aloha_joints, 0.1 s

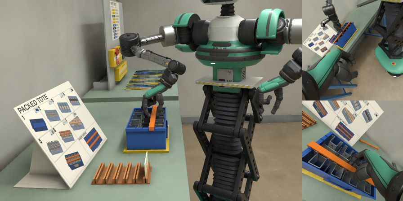R joints 83 42 -103 119 51 -105 138, 404 -173 112, 0 0 -100, 51 -86 0, 19, tips 15 29 125, 24 63 125, 7 63 127, -10 40 58, -22 40 53. L joints 47 90 -58 118 122 -63 -69, 334 278 170, -3 -3 -100, -9 100 -3, 23, tips 15 -28 124, 24 -66 125, 6 -66 125, -10 -40 66, -21 -39 59. Torso joints 356. Base. Camera 1476 549 507, -80 -54 -25, -55 83 -4
[0.827, 1.578, -1.004, 2.054, 2.124, -1.095, -1.208, 0.24, 0.015, -0.028, 0.124, 0.024, -0.066, 0.125, 0.006, -0.066, 0.125, -0.010, -0.040, 0.066, -0.021, -0.039, 0.059, 1.454, 0.738, -1.798, 2.078, 0.888, -1.839, 2.413, 0.20, 0.015, 0.029, 0.125, 0.024, 0.063, 0.125, 0.007, 0.063, 0.127, -0.010, 0.040, 0.058, -0.022, 0.040, 0.053, 0.356, 0.000, 0.000, 0.000]

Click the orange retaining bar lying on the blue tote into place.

[0.827, 1.578, -1.004, 2.055, 2.124, -1.095, -1.208, 0.24, 0.015, -0.027, 0.124, 0.023, -0.066, 0.125, 0.006, -0.066, 0.125, -0.010, -0.041, 0.065, -0.021, -0.039, 0.059, 1.458, 0.739, -1.793, 2.081, 0.895, -1.843, 2.410, 0.27, 0.015, 0.025, 0.125, 0.024, 0.067, 0.125, 0.007, 0.068, 0.126, -0.010, 0.040, 0.059, -0.021, 0.040, 0.054, 0.356, 0.000, 0.000, 0.000]
